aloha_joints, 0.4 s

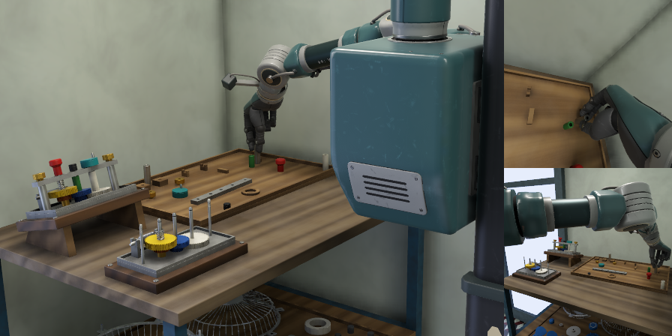R joints 97 50 -117 57 -105 46 -128, 708 -459 51, 2 -2 -100, 85 -53 2, 6, tips 15 33 124, 24 53 126, 6 55 125, -10 40 66, -21 39 59. Torso joints 629. Camera -471 956 518, 62 -74 -27, -77 -64 -3
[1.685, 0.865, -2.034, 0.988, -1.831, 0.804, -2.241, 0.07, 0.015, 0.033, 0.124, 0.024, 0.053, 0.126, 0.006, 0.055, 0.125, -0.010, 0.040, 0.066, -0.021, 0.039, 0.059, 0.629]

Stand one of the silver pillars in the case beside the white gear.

[1.689, 0.867, -2.033, 0.993, -1.831, 0.808, -2.241, 0.00, 0.016, 0.042, 0.122, 0.023, 0.050, 0.125, 0.006, 0.052, 0.124, -0.010, 0.040, 0.060, -0.020, 0.039, 0.056, 0.629]
